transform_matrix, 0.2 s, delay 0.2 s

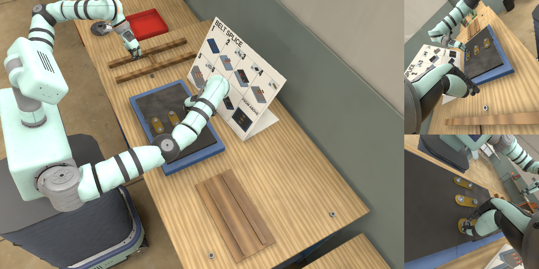R 586 -35 913, 0 0 -100, -74 68 0, 5, tips 13 27 105, 13 52 105, 6 37 60. L 470 271 1004, -1 1 -100, -42 91 1, 0, tips 11 -47 100, 16 -33 102, 4 -37 103. Base. Camera 290 -717 1887, 25 50 -83, 90 -44 0
right matrix: -0.677 -0.736 0.000 0.586 -0.736 0.677 -0.002 -0.035 0.002 -0.002 -1.000 0.913; gripper: 0.005; thumb: 0.013 0.027 0.105; index: 0.013 0.052 0.105; middle: 0.006 0.037 0.060
left matrix: -0.907 -0.421 -0.011 0.470 -0.421 0.907 0.007 0.271 0.007 0.011 -1.000 1.004; gripper: 0.000; thumb: 0.011 -0.047 0.100; index: 0.016 -0.033 0.102; middle: 0.004 -0.037 0.103
base: 0.000 0.000 0.000

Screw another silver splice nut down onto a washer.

right matrix: -0.946 -0.326 0.000 0.585 -0.326 0.946 -0.001 -0.036 0.000 -0.002 -1.000 0.913; gripper: 0.000; thumb: 0.014 0.037 0.101; index: 0.014 0.042 0.102; middle: 0.006 0.037 0.056
left thumb: 0.015 -0.050 0.098; index: 0.016 -0.031 0.101; middle: 0.004 -0.037 0.102
